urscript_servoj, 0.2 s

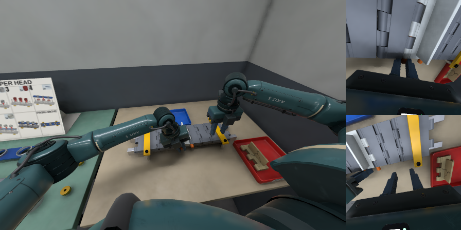R joints 65 76 -61 125 -92 98 -122, 354 -317 130, 0 0 -100, -18 -98 0, 34. L joints 70 -2 -85 82 -104 74 -108, 382 -170 41, -6 -34 -94, -17 -92 34, 14. Torso joints 375. Base. Camera 110 -29 493, 72 -26 -64, -34 -94 0
servoj([1.1420, 1.3179, -1.0661, 2.1819, -1.6027, 1.7030, -2.1209]) # right
rq_move(177) # right
servoj([1.2286, -0.0418, -1.4849, 1.4362, -1.8181, 1.2866, -1.8842]) # left
rq_move(223) # left
set_torso([0.375])
set_base([0.000, 0.000, 0.0000])

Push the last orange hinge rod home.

servoj([1.2283, -0.0407, -1.4858, 1.4395, -1.8186, 1.2864, -1.8817]) # left
rq_move(172) # left
